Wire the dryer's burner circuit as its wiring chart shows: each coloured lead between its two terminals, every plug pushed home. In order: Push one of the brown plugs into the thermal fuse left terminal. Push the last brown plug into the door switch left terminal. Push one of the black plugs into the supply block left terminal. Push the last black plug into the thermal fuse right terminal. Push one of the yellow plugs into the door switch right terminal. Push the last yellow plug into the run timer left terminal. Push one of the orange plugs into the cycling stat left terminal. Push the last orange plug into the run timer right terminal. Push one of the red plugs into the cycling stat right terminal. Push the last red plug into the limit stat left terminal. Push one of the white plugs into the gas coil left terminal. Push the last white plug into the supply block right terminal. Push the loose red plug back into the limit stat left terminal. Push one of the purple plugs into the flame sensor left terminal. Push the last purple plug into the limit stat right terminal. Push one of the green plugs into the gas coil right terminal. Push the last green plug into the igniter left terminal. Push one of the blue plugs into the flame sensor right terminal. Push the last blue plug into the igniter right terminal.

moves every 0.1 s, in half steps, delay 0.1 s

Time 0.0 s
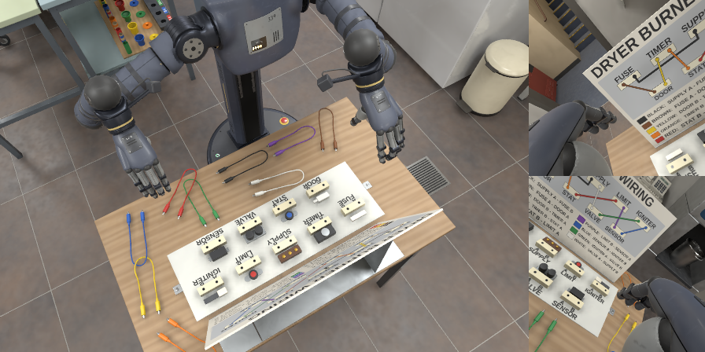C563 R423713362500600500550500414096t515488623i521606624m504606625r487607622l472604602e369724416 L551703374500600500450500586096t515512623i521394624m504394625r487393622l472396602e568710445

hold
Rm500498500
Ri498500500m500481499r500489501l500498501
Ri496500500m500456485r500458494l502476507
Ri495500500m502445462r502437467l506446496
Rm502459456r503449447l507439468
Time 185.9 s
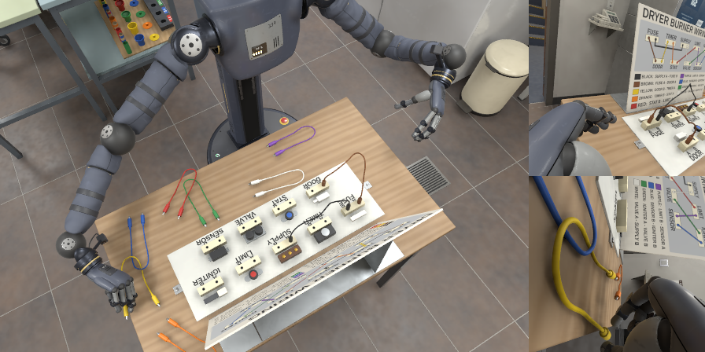C563 R391780293510564423598480496010t515529624i515564625m506544574r490540566l479539559e386736401 L593749419424559473473509596096t515512623i521394624m504394625r487393622l472396602e593767515

R500508500
hold
hold
hold
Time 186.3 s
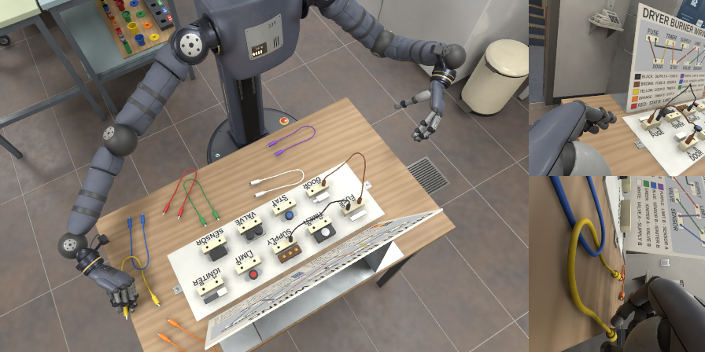C563 R391782293510564423598480496010t515529624i515564625m506544574r490540566l479539559e387737401 L593749419424559473473509596096t515512623i521394624m504394625r487393622l472396602e593767515

Rt500504500i500496500
Rt500505500i500495500
Rt500505500i500495500
Rt500505500i501494500
Rt500504500i501494500
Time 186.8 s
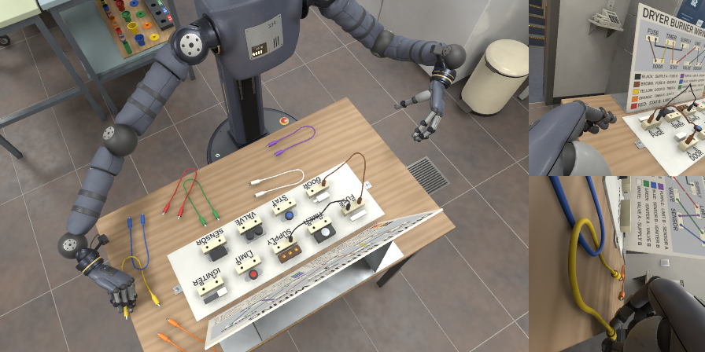C563 R391782293510564423598480496003t515534625i516559626m506544574r490540566l479539559e387737401 L593749419424559473473509596096t515512623i521394624m504394625r487393622l472396602e593767515

Rt500502499i500496499
Rt501506498i501493497m500500498r500501498l500500498
Rt501509497i501492496m500500497r500500497
Rt501510497i501491497m500500497l501500497
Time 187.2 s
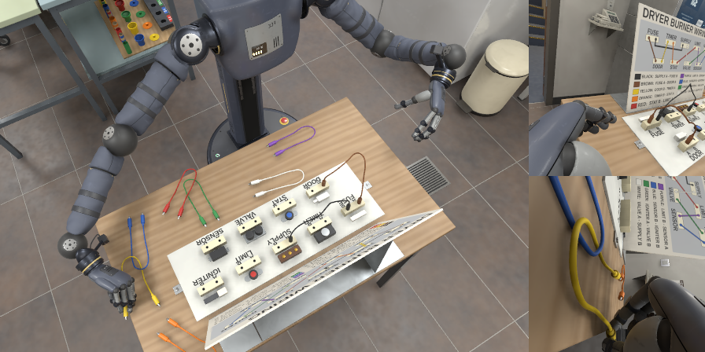C563 R391782293510564423598480496001t515534624i516557625m506544573r490541564l479539558e387737401 L593749419424559473473509596096t515512623i521394624m504394625r487393622l472396602e593767515

Rm500500497r500500497
Rm500500497r500500497l501500498
Rm500500497l500500498
Rm500500497r499500497l500500498
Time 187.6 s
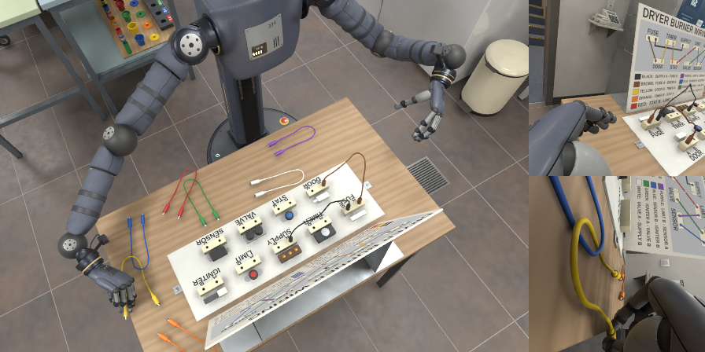C563 R391782293510564423598480496001t515535624i516558626m506544569r491540561l479539555e387737401 L593749419424559473473509596096t515512623i521394624m504394625r487393622l472396602e593767515

hold
Rm500500497r500501497l500501498
R500498500t501510497i502489496m500500497r500501498l500501498
R499490503t501513496i502486495m500500497
R500480504m500500497r500501499l500501498
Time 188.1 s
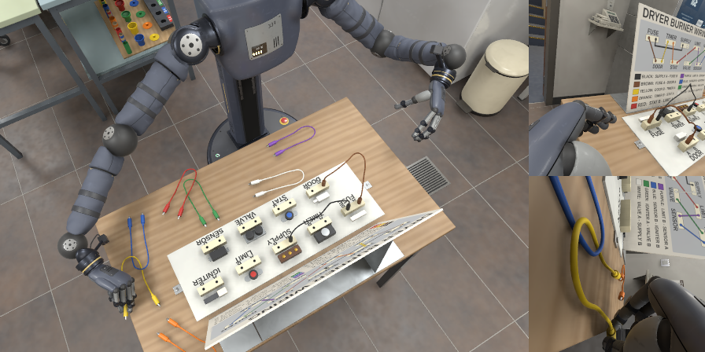C563 R391781293510564424598480496001t515535624i516557626m507544565r490541558l479540553e386736401 L593749419424559473473509596096t515512623i521394624m504394625r487393622l472396602e593767515

R502476504t501514496m500501498
R502476504499500498500r500501499
R502476504r499501499
R499478503r499501499
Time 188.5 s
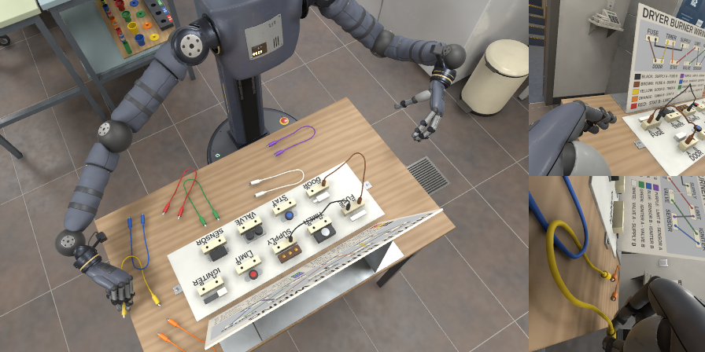C563 R392776294510563423598479496001t515536624i516557626m507545563r490542557l478541551e382735404 L593749419424559473473509596096t515512623i521394624m504394625r487393622l472396602e593767515

R499486503
hold
hold
hold
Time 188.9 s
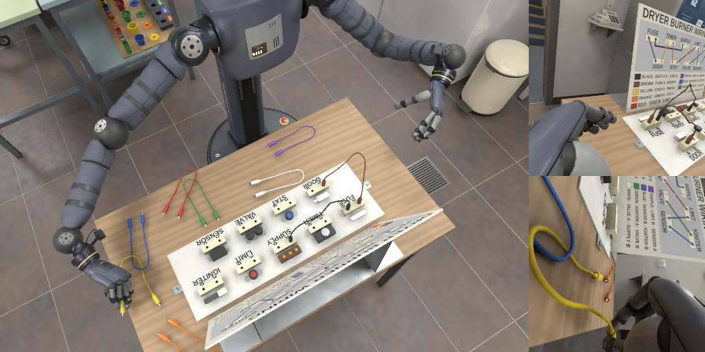C563 R392774295510563423598479496001t515536624i516557626m507545563r490542556l478541551e381734405 L593749419424559473473509596096t515512623i521394624m504394625r487393622l472396602e593767515

R501488506
R500474513497500499500
R498462523493500499500e458490538
R500456529493500499500e455490546
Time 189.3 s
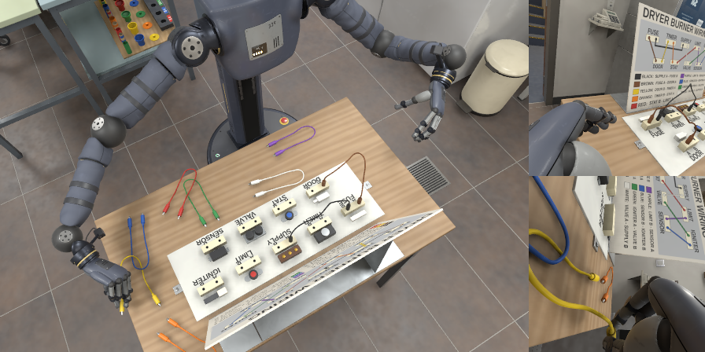C563 R392771296510562422598479496001t515536624i516557626m507545563r490542556l478541551e375732409 L593749419424559473473509596096t515512623i521394624m504394625r487393622l472396602e593767515

R501450530493500499500e457484545
R503448530492500497500e463480542
R503450530490500498500e468488540
R505450529491498500500e476504538
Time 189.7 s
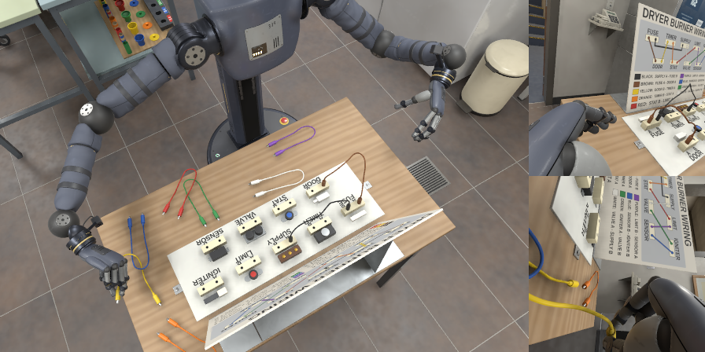C563 R392760302511557419597478497001t515536624i516557626m507545563r490542556l478541551e367729419 L593749419424559473473509596096t515512623i521394624m504394625r487393622l472396602e593767514

R502452532490498498500e483524539
R499452536490500498500
R494452538488500499500
R495452540488500497500
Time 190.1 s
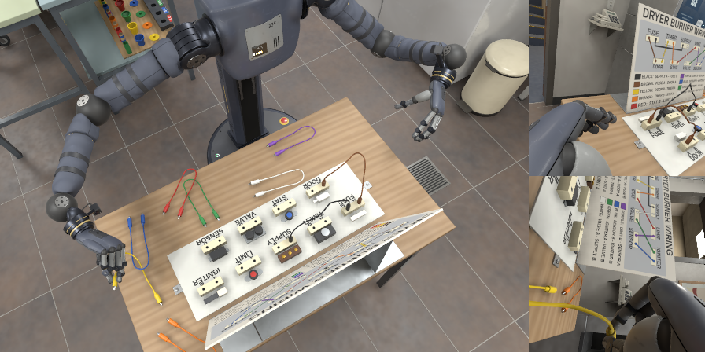C563 R393749309511551415597477499001t515536624i516557626m507545563r490542556l478541551e364734427 L593749419424559473473509596096t515512623i521394624m504394625r487393622l472396602e593767515

R494452543488500497500
R494452543488500499500
R493454541488500499500
R492458539488500497500
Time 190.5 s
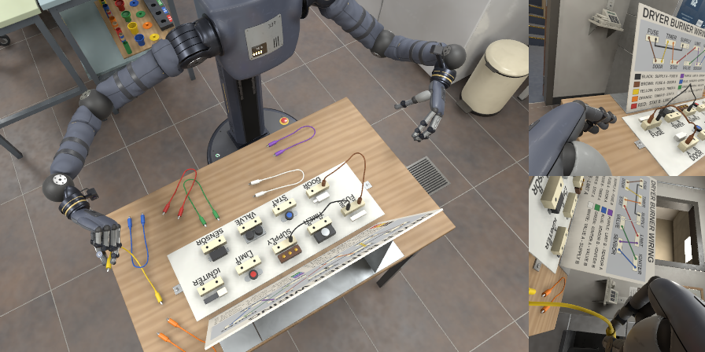C563 R391739318512543411597476501001t515536624i516557626m507545563r490542556l478541551e362740436 L593749419424559473473509596096t515512623i521394624m504394625r487393622l472396602e593767515

R494458538488500497500
R495456536488500497500e496514529
R497462535490500498500
R498468532491500500500
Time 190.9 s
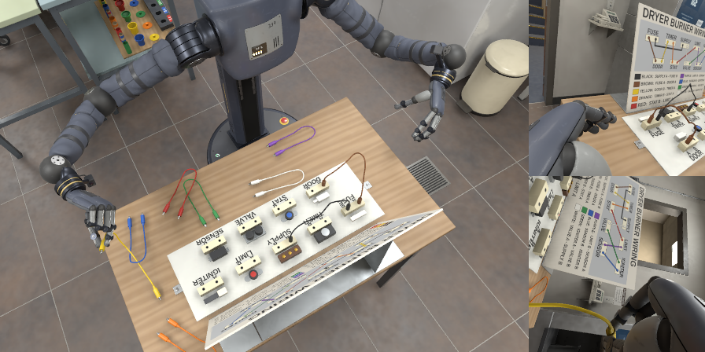C563 R390730326512535407597474503001t515536624i516557626m507545563r490542556l478541551e362744442 L593749419424559473473509596096t515512623i521394624m504394625r487393622l472396602e593768514

R498476523493500499500
R496484515495498498500
R497492508
hold
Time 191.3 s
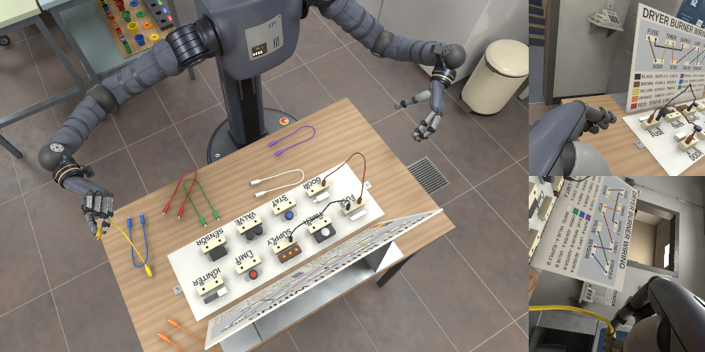C563 R389725331513530406596474505001t515536624i516557626m507545563r490542556l478541551e362746445 L593749419424559473473509596096t515512623i521394624m504394625r487393622l472396602e593767514

hold
hold
hold
R497498508
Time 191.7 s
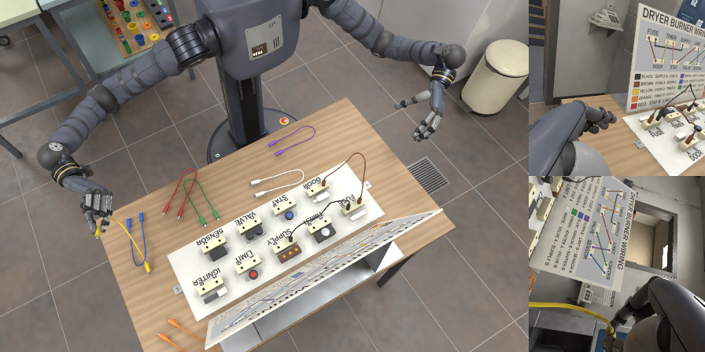C563 R389725331513530406596474505001t515536624i516557626m507545563r490542556l478541551e362746445 L593749419424559473473509596096t515512623i521394624m504394625r487393622l472396602e593767514

R493494514
R489490523
R486486527
R484484527
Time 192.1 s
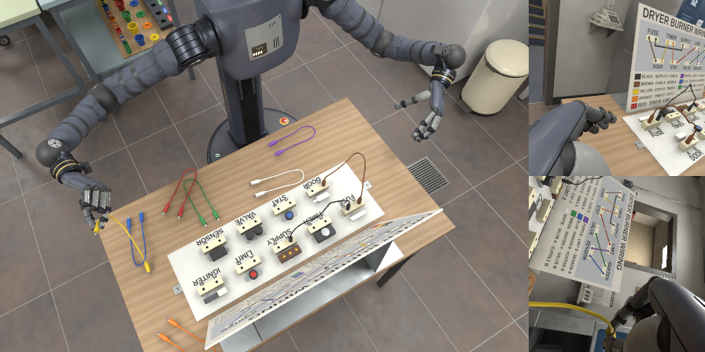C563 R387723335513530406596474505001t515536624i516557626m507545563r490542556l478541551e362747447 L593749419424559473473509596096t515512623i521394624m504394625r487393622l472396602e593767514

R483484528e495498518
R482482527
R483482526
R485484525
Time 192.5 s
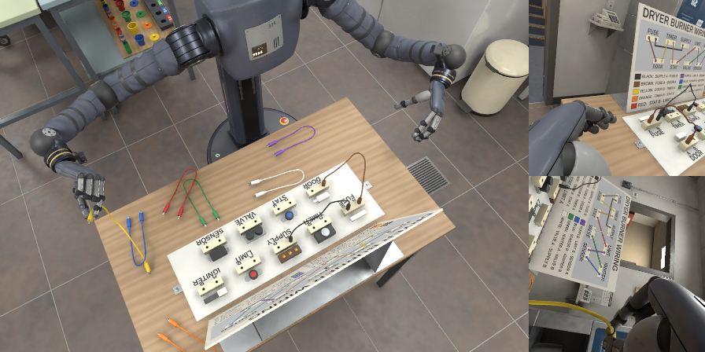C563 R384720340513530406596474505001t515536624i516557626m507545563r490542556l478541551e361747451 L593749419424559473473509596096t515512623i521394624m504394625r487393622l472396602e593768514

R488488521
R490492516
R493494512t502513496r500501500
R496496506
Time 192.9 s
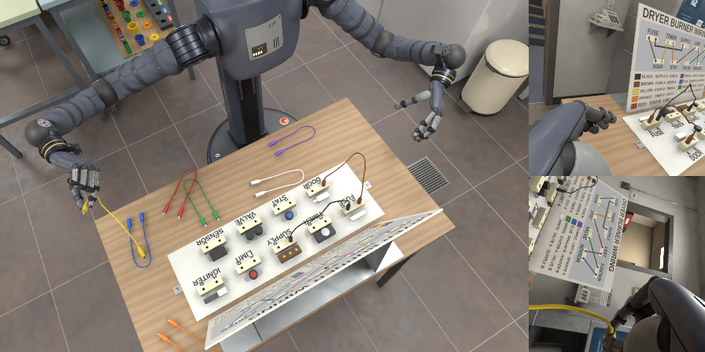C563 R381717345513530406596474505001t515536624i516557626m507545563r490542556l478541551e361748452 L593749419424559473473509596096t515512623i521394624m504394625r487393622l472396602e593768514

hold
hold
hold
hold
